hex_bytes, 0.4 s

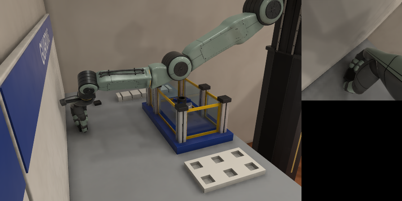R -323 510 908, 0 100 1, -55 -1 84, 53, tips 20 20 149, 27 92 150, 5 92 150, -16 93 145. Base. Camera 532, -1 41 91, 100 4 0

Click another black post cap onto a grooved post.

80280181480080080095580082A8008017C78048007CD7F98007DB800800800800
